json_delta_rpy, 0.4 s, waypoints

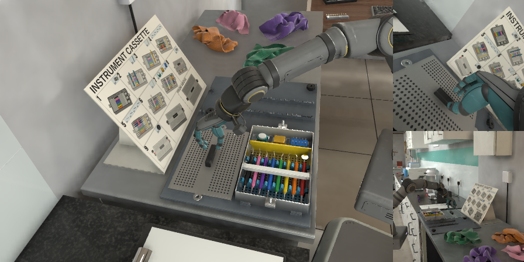R 535 309 63, -4 -3 -100, 96 29 -5, 23, tips 13 22 105, 18 57 105, 4 59 105. Base. Camera 189 779 642, 48 -57 -67, -82 -56 -11

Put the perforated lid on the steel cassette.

{"arm": {"position": {"x": 5.3, "y": 4.5, "z": -15.7}, "rotation": {"roll": 0.6, "pitch": 0.5, "yaw": 0.0}, "thumb": {"thumb_x": 0.1, "thumb_y": -1.0, "thumb_z": -0.7}, "index": {"index_x": -1.0, "index_y": 0.3, "index_z": 0.0}, "middle": {"middle_x": 0.0, "middle_y": -2.1, "middle_z": -0.1}}, "base": {"forward": 0.1, "left": 0.0, "turn_left": 0.0}}
